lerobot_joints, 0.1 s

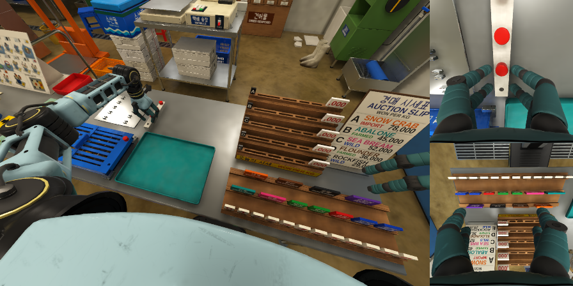R joints 109 90 -71 136 119 -115 -38, 283 -312 312, 0 0 -100, 0 100 0, 112, tips 19 -66 131, 19 66 131, -19 66 131, -19 -66 131. L joints 59 59 -63 68 -104 84 -85, 522 458 39, 0 0 -100, -1 -100 0, 30, tips 19 23 131, 19 -23 131, -19 -23 131, -19 23 131. Torso joints 685. Base. Camera 125 18 572, 52 14 -84, 25 -97 0
{"right_j1.pos": 109.0, "right_j2.pos": 89.9, "right_j3.pos": -71.1, "right_j4.pos": 135.7, "right_j5.pos": 118.9, "right_j6.pos": -115.3, "right_j7.pos": -37.6, "right_grip.pos": 100, "right_thumb_x.pos": 18.6, "right_thumb_y.pos": -65.9, "right_thumb_z.pos": 131.1, "right_index_x.pos": 18.6, "right_index_y.pos": 65.7, "right_index_z.pos": 131.2, "right_middle_x.pos": -18.6, "right_middle_y.pos": 65.7, "right_middle_z.pos": 131.2, "right_ring_x.pos": -18.6, "right_ring_y.pos": -65.7, "right_ring_z.pos": 131.2, "left_j1.pos": 58.9, "left_j2.pos": 59.5, "left_j3.pos": -63.1, "left_j4.pos": 67.9, "left_j5.pos": -103.9, "left_j6.pos": 83.6, "left_j7.pos": -84.9, "left_grip.pos": 27, "left_thumb_x.pos": 18.6, "left_thumb_y.pos": 23.1, "left_thumb_z.pos": 131.0, "left_index_x.pos": 18.6, "left_index_y.pos": -23.1, "left_index_z.pos": 131.2, "left_middle_x.pos": -18.6, "left_middle_y.pos": -22.7, "left_middle_z.pos": 130.8, "left_ring_x.pos": -18.6, "left_ring_y.pos": 22.9, "left_ring_z.pos": 130.9, "t1.pos": 685.2, "forward.pos": 0.0, "left.pos": 0.0, "turn_left.pos": 0.0}

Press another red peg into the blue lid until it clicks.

{"right_j1.pos": 109.0, "right_j2.pos": 89.9, "right_j3.pos": -71.1, "right_j4.pos": 135.7, "right_j5.pos": 118.9, "right_j6.pos": -115.3, "right_j7.pos": -37.6, "right_grip.pos": 100, "right_thumb_x.pos": 18.6, "right_thumb_y.pos": -65.8, "right_thumb_z.pos": 131.2, "right_index_x.pos": 18.6, "right_index_y.pos": 65.7, "right_index_z.pos": 131.2, "right_middle_x.pos": -18.6, "right_middle_y.pos": 65.7, "right_middle_z.pos": 131.2, "right_ring_x.pos": -18.6, "right_ring_y.pos": -65.7, "right_ring_z.pos": 131.2, "left_j1.pos": 58.9, "left_j2.pos": 59.5, "left_j3.pos": -63.1, "left_j4.pos": 67.9, "left_j5.pos": -103.9, "left_j6.pos": 83.6, "left_j7.pos": -84.9, "left_grip.pos": 19, "left_thumb_x.pos": 18.6, "left_thumb_y.pos": 18.1, "left_thumb_z.pos": 131.0, "left_index_x.pos": 18.6, "left_index_y.pos": -18.1, "left_index_z.pos": 131.2, "left_middle_x.pos": -18.6, "left_middle_y.pos": -18.7, "left_middle_z.pos": 130.8, "left_ring_x.pos": -18.6, "left_ring_y.pos": 17.9, "left_ring_z.pos": 130.9, "t1.pos": 685.2, "forward.pos": 0.0, "left.pos": 0.0, "turn_left.pos": 0.0}
